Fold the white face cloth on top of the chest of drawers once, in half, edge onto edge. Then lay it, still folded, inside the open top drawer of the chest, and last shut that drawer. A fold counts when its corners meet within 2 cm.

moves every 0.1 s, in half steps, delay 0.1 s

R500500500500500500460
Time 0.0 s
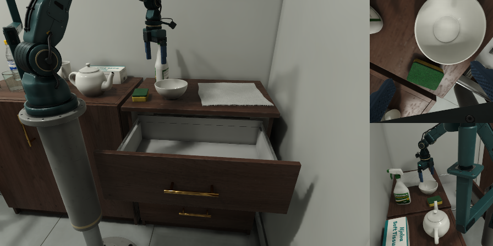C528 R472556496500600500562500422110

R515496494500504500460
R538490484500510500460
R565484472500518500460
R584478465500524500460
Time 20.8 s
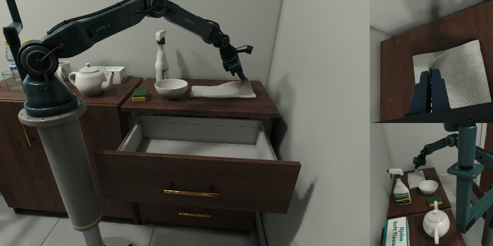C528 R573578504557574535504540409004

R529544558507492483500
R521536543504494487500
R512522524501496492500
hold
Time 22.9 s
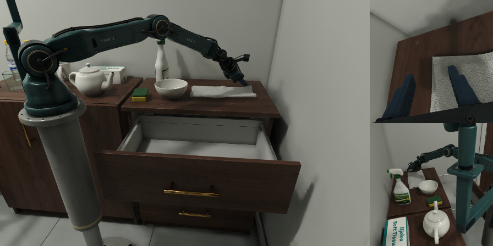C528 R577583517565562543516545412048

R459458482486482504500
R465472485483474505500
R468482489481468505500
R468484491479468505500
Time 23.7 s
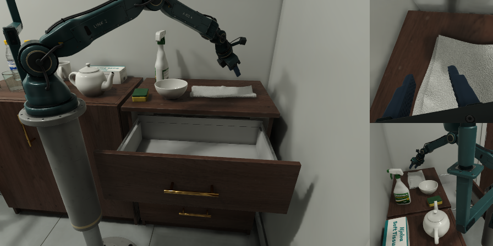C528 R563572511546576546544526414048

R470484490479468505500
R470484488478466503500
R472486488479468505500
R472484488479468505500
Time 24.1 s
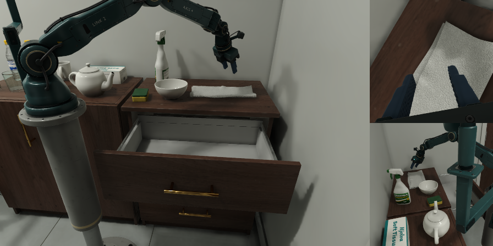C528 R557569509533584543562515423048

R470484488479468505500
R470484488478468503500
R470484488478468503500
R470484488479468505500
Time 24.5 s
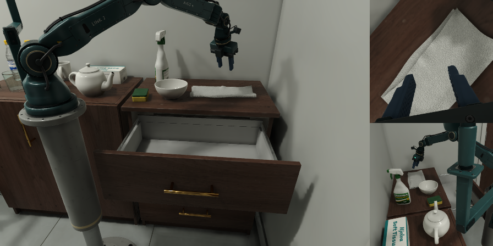C528 R551565506521591536578507437048

R472484488479468505500
R472486486479468505500
R472484486479468505500
R472484486479468505500
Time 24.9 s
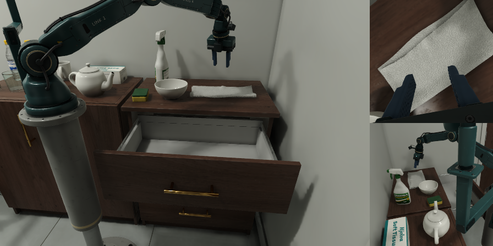C528 R545562504511596526590501456048

R472484486478468503500
R472484486478468503500
R472482486479468505500
R474484488479470505500
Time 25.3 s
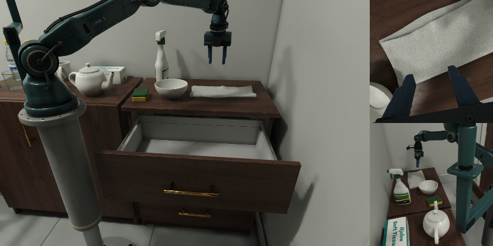C528 R539559501504599513597499477048

R478488487480476503500
R483490493486480502500
R491492493492488501500
hold
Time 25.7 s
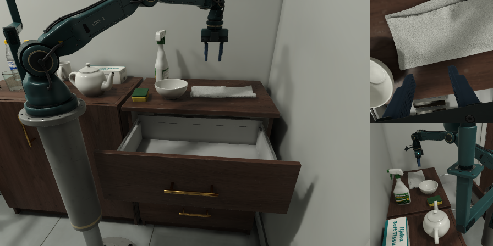C528 R535556499500600501600500495048

hold
hold
R491520507
R484540517500502500500
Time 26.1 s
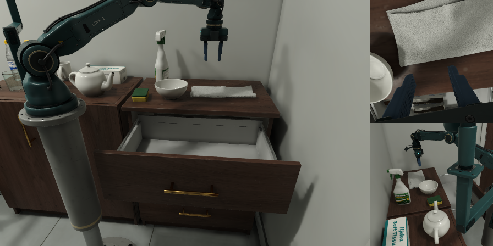C528 R534555498500600499600500498048

R475562524500504500500
R472572527500506500500
R466580531
R466582531500504500500
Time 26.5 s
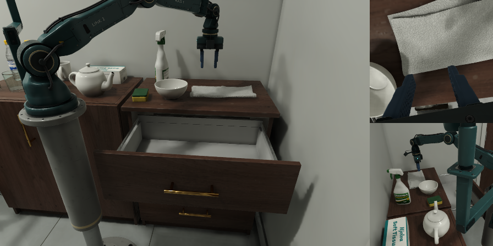C528 R530566502500600499600500495048

R470584529500504500500
R475586522500504500500
R484580513
R491574507
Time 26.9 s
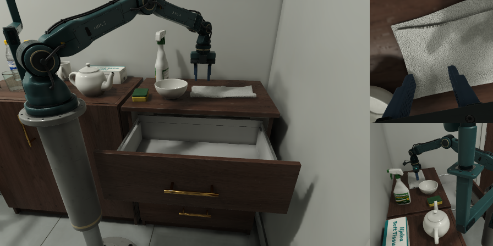C528 R524583508500600499600500492048

R498556502
R500538500
R500520500
hold
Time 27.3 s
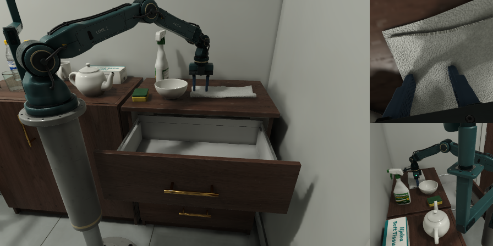C528 R523595509500600499600500492048

hold
R500506500500500500490
R500508500500500500490
R500508498500500500490
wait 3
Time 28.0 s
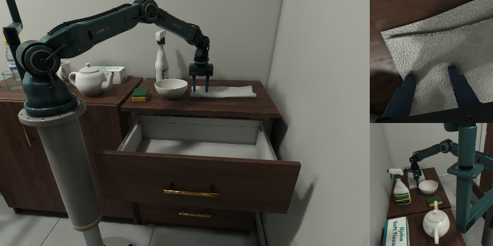C528 R523595509500600500600500492048

hold
R500508498500500500490
R500510498500500500490
R500508498498500500490
